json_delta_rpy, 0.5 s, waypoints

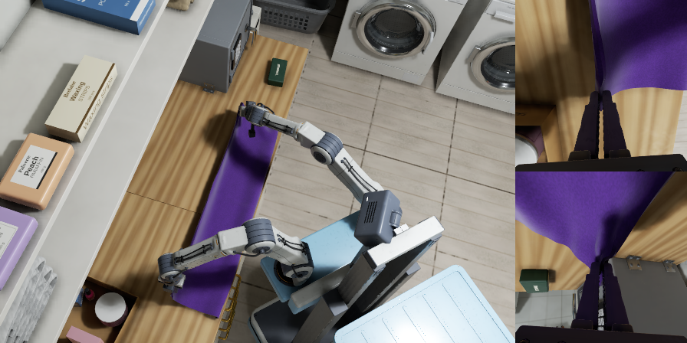R 959 26 938, 67 -12 -73, 38 90 20, 5. L 399 590 939, 0 0 -100, -70 -71 0, 4. Camera -146 737 2822, 38 -29 -88, -48 -87 8

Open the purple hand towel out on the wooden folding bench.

{"right": {"position": {"x": 38.3, "y": 39.9, "z": -66.0}, "rotation": {"roll": -2.9, "pitch": -4.8, "yaw": 3.9}, "grip": 0.05}, "left": {"position": {"x": 39.9, "y": 39.2, "z": -69.0}, "rotation": {"roll": 0.3, "pitch": -0.1, "yaw": 0.0}, "grip": 0.00}}
